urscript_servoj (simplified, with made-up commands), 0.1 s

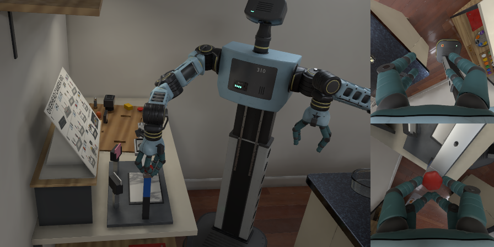R joints 72 12 -55 45 -124 98 44, 623 -166 252, 0 0 -100, -94 33 0, 31, tips 19 -23 130, 19 24 131, -19 4 131, -19 -7 131. L joints 83 79 -61 127 -78 108 -41, 361 301 400, 0 0 -100, 0 -100 0, 60, tips 19 38 131, 19 -38 131, -19 -37 131, -19 38 131. Torso joints 830. Base. Camera 1510 353 978, -81 -37 -46, -46 89 9
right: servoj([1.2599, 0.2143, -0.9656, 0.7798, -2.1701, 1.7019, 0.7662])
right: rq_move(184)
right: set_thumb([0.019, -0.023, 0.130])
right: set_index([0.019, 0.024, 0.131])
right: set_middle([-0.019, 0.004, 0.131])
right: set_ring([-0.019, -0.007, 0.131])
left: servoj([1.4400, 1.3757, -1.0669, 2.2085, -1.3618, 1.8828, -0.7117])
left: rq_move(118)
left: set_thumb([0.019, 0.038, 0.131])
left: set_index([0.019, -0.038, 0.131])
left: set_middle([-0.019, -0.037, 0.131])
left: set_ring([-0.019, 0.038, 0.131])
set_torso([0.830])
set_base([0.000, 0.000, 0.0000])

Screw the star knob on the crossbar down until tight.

right: servoj([1.2681, 0.1975, -0.9556, 0.7436, -2.1825, 1.6984, 0.9090])
right: rq_move(219)
right: set_thumb([0.019, -0.010, 0.127])
right: set_index([0.019, 0.001, 0.122])
right: set_middle([-0.019, -0.019, 0.118])
right: set_ring([-0.019, 0.015, 0.118])
left: servoj([1.4397, 1.3764, -1.0670, 2.2084, -1.3619, 1.8823, -0.7126])
left: rq_move(117)
left: set_thumb([0.019, 0.039, 0.131])
left: set_index([0.019, -0.037, 0.131])
left: set_middle([-0.019, -0.038, 0.131])
set_base([0.000, 0.000, 0.0001])
